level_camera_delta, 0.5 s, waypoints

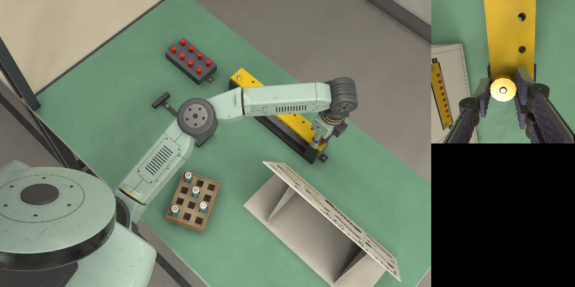R 345 1242 612, 0 100 0, 73 0 68, 27. Base. Camera 1367, 3 90 43, 100 -3 0

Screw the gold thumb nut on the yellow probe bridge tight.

R501500500499628499473 B500500500
